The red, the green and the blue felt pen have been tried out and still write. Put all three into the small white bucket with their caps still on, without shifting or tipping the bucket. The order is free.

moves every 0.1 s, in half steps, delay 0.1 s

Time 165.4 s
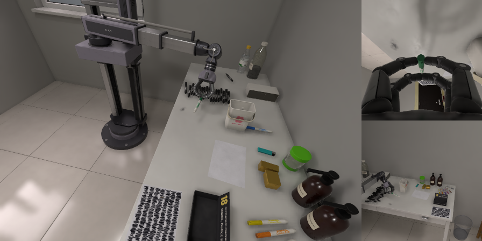C543 R539631440480586452592500461009t518487630i518512630m482506629r482494629e529577480

R500446500e501454498
R500444500e502454501
R500446500e502456501
R500446500e502454501
R500446500e502454501
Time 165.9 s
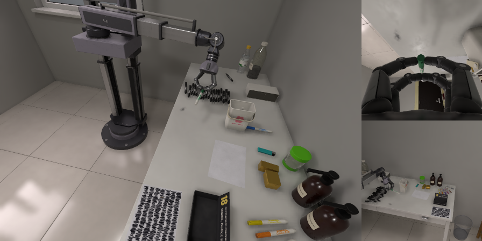C543 R539618440480586453592500461009t518487630i518512630m482506629r482494629e529564480

R500444500e502454501
R500446500e502456501
R500446500e502454501
R500446500e503454499
R500448500e501456498
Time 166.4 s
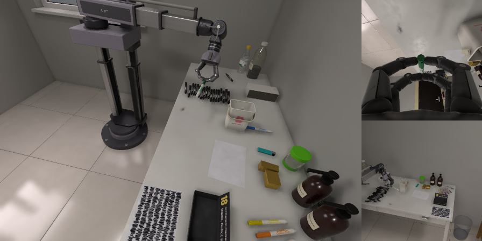C543 R539605440480586453592500461009t518487630i518512630m482506629r482494629e529551480

R500452500e499454497
R500460500e499458494
R500474500e500472496
R500488500e501488498
hold
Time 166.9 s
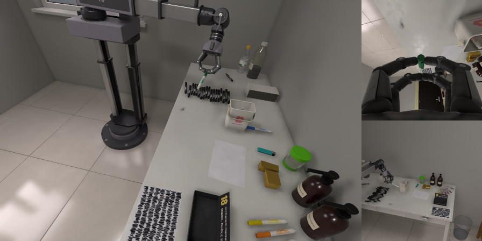C543 R539596441481587454592500461009t518487630i518512630m482506629r482494629e528543479

hold
hold
hold
R504500493498502496500
R509500487495506492500
R519498474493510486500
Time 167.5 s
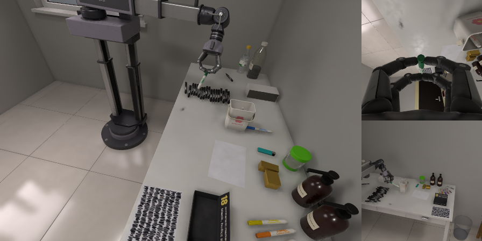C543 R540596439482587453591497459009t518487630i518512630m482506629r482494629e528543478

R528498463491514477500
R540498449488520466500
R549496441489526457500
R560496436492530450500t500504498m500495498r500505498
R566494438495530445500t500505497i500492496m500494497r500506497
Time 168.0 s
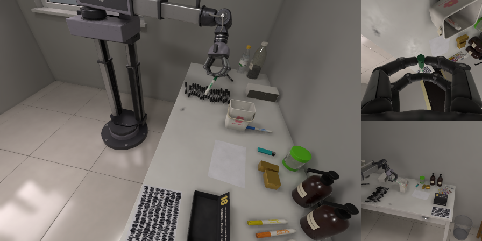C543 R552595426500585448575466444009t518487630i518512630m482506629r482494629e530543469

R568494442502532442500t500506496i500491495m500492496r500507496
R567494448509530442500t500507496i500490495m500491495r500509495
R566494457516530441500t500508496i500488494m500490494r500510494
R563492464522530443500t500509495i500487493m500489493r500511493
R560492472528530445500
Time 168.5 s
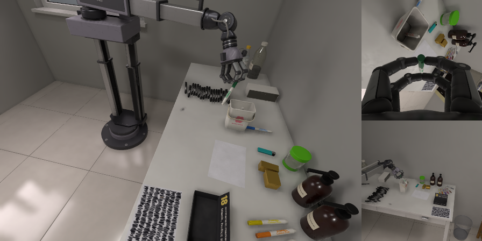C543 R569594414527583452535445424009t518487630i518512630m482506629r482494629e531543458

R553494480532526449500
R549494486539526454500
R543494492543526459500
R535492497544524464500
R528494501543520470500
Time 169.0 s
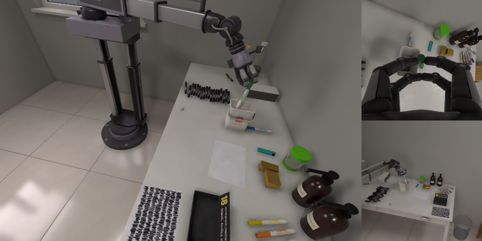C543 R583592411551581470494469405009t518487630i518512631m482506629r482494629e531542444

R518496505537516479500
R511498505530512486500t500507496i500489494m500491495r500509495
R507498504523508491500t500504497i500493496m500495497r500505497
R503498502513504494500t500503498i500494497m500496498r500504498
R502500501
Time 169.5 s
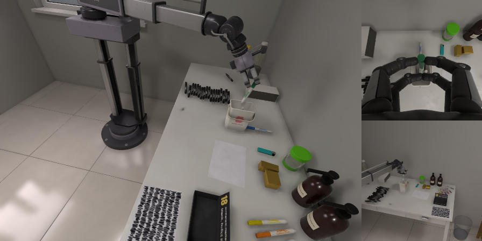C543 R587591412560579487479499402009t518487630i518512631m482506629r482494629e530542435

R500500500501500498500
hold
hold
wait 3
R502504501501500503500
R503508502501500506500
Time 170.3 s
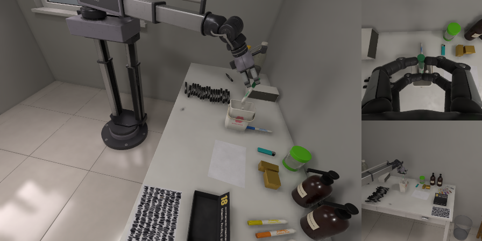C543 R587591412560579487479500402009t518487630i518512631m482506630r482494629e530542435

R503514502504500509500
R501518503503500514500
R500514500501500513500
R500508500502500508500
hold
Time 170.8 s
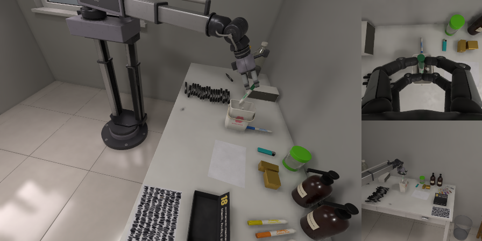C543 R587595413552584489479500402009t518487630i518512631m482506630r482494629e535543434

R499502502
hold
R500500500
hold
R500506500e500506500
R500520500e499520502
R500536500e502536501
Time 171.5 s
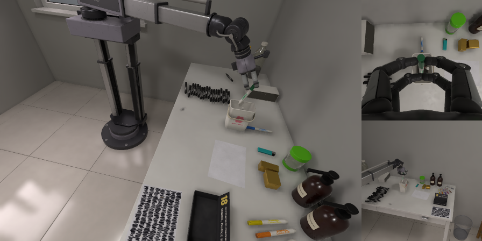C543 R587596413552585489479500402009t518487630i518512631m482506630r482494629e535544434

R500550500e504544500
R500558500e508546498
R500560500e508546498
R500556500e504546500
R500554500e502544501
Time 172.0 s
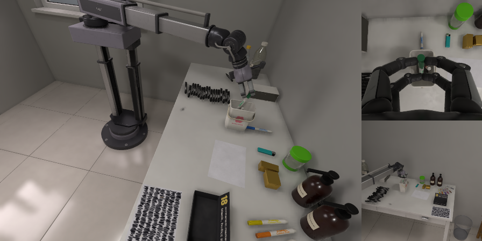C543 R587607413550586489479500402009t518487630i518512631m482506630r482494629e536554434

R500552500e500546500
R500550500e499546502
R500538500e493542503
R500520500e496524502
hold
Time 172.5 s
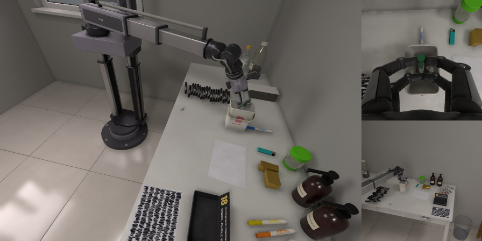C543 R587618413552585489479500402009t518487630i518512631m482506630r482494629e535566434

hold
hold
hold
Rt500502499i500496498m500497499r500503499
Rt500501500i500499500m500499500r500501500
Rt500499500i500501500m500501500r500499500
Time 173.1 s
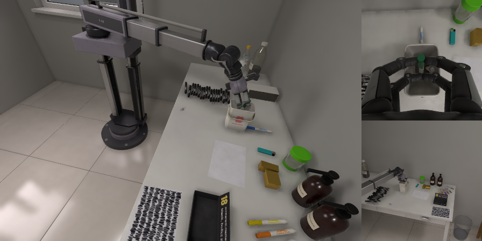C543 R587619413552585489479500402009t518487630i518512631m482506630r482494630e535567434

Rt500498500i500502500m500502500r500498500
Rt500498499i500502499m500502499r500498499
Rt500497499i500503499m500503499r500497499
Rt500496500i500504500m500509500r500491500
Rt500498501
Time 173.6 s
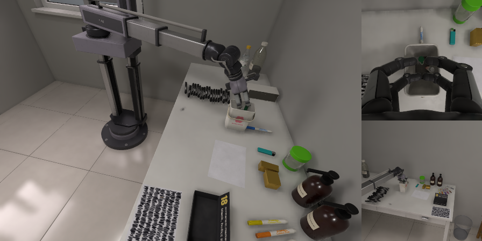C543 R587619413552585489479500402016t518483630i518515630m482509629r482491629e535567434

hold
Rt500501500m500503501r500497501
hold
hold
hold
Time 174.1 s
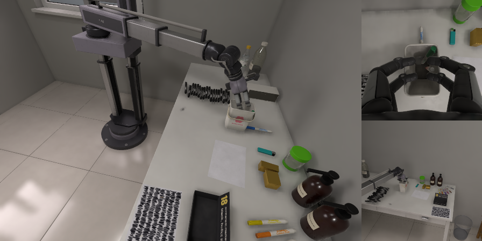C543 R587619413552585489479500402019t518482630i518518631m482517631r482483631e535567434

hold
R500498500499500497500
R500492500499500494500
R500486500499500487500
R503478499496500481500
R509468496495500475500
R521464492493500474500
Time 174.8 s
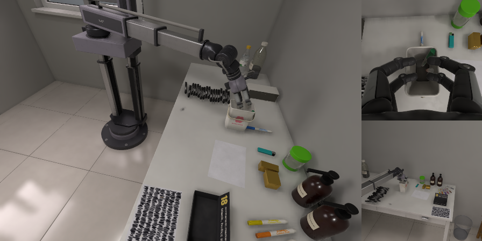C543 R588615413561578487479500402019t518482630i518518631m482517631r482483631e530567435

R544480483
R570502476500500500500
R591518473502500511500
R594526475503500518500
R601526476504500519500
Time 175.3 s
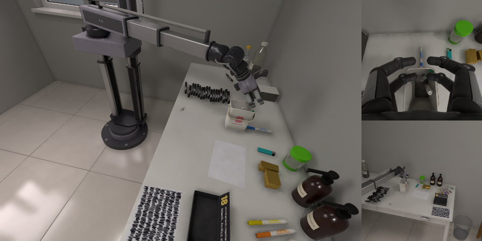C543 R604614408563576487479500402019t518482630i518518631m482517631r482483631e548567430

R603524476504500519500
R600522481504498517500
R590516486503498514500
R571512489502500511500
R556510493502500508500
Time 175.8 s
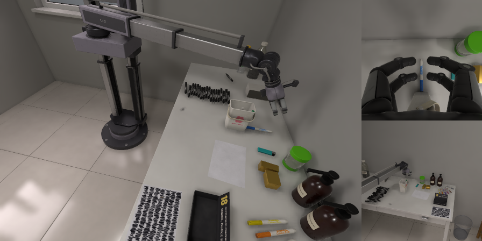C543 R627619403552585489480500402019t518482630i518518631m482517631r482483631e574567423

R538506496501500506500
R524504496501500503500
R511502498
R503500499
hold
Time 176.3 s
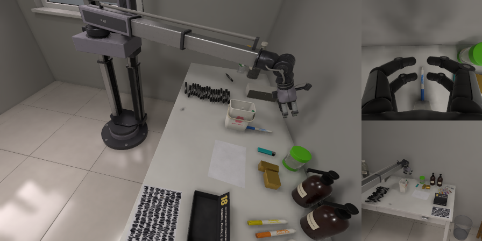C543 R637621402547587490480500402019t518482630i518518631m482517631r482483631e586567421

hold
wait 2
R500502500
R500514500e503512499
R500530500e503530499
R500546500e503542499
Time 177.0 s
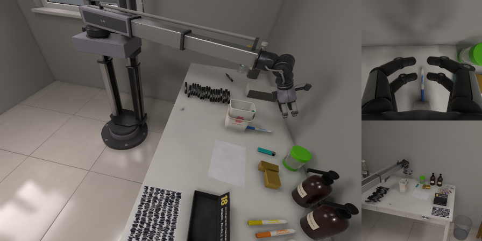C543 R637623402548587490480500402019t518482630i518518631m482517631r482483631e586570421

R500556500e507546497
R500562500e511546498
R500558500e508544498
R500556500e503546499
R500552500e501544498
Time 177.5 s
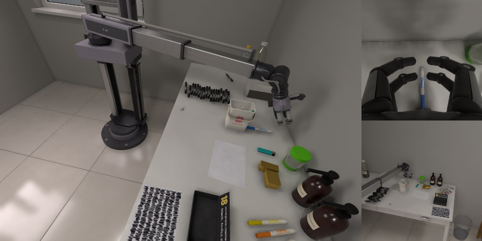C543 R637635402546588491480500402019t518482630i518518631m482517631r482483631e587580421

R500554500e503544499
R500554500e501544498
R500546500e497546501
R500532500e494536501
R500514500
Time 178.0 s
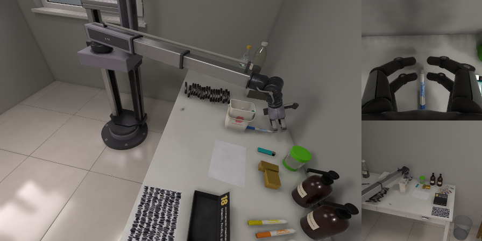C543 R637648402547588490480500402019t518482630i518518631m482517631r482483631e586594421

hold
hold
hold
R501502498t500499500m500501500r500499500
R504500498500502500500t500496500i500504500m500505500r500495500
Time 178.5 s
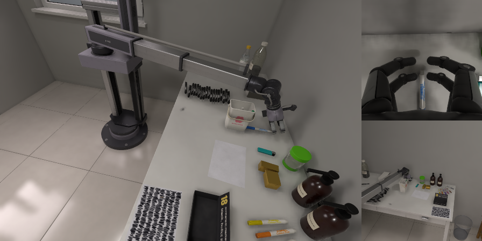C543 R637648402548587490480500402019t518482630i518518631m482517631r482483631e586595421

hold
R500500500
hold
Ri500501500
R500502500
R500510500e500510500
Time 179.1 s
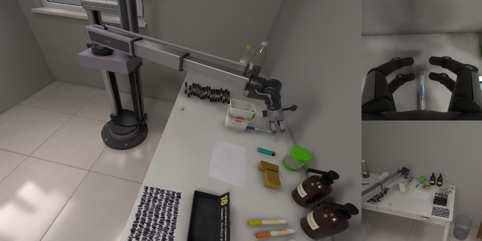C543 R637648402548587490479500402027t518478630i518522631m482522631r482478631e586595421

R500524500e500524500
R500534500e501534498
R500530500e501530498
R500518500e501516498
Re503504499
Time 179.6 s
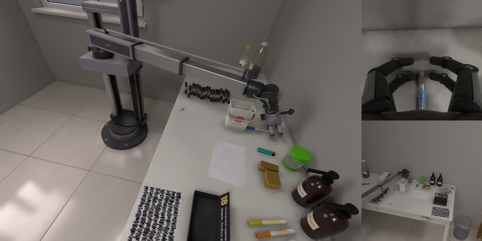C543 R637655402548587490479500402027t518478630i518522631m482522630r482478630e586601421

hold
Rm500500501
hold
Rt500502500i500498500m500499501r500501501
Rt500505500i500495500m500496501r500504501
Ri500495500
Ri500495500m500496501r500504501
Rt500502501i500495500m500496501r500504501
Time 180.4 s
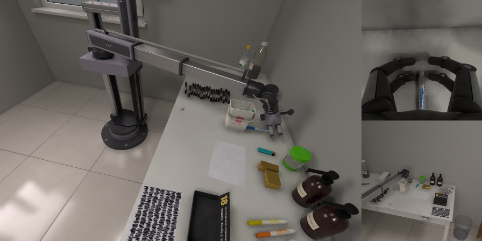C543 R637655402547587490479500402019t518483630i518518631m482519630r482482630e587601421

Rt500502500i500495500m500496501r500504501
Rt500503500i500495500m500496501r500504501
Rt500504500i500495500m500496501r500504501
Ri500495500m500496501r500504501
Rt500504500i500495500m500501501r500499501
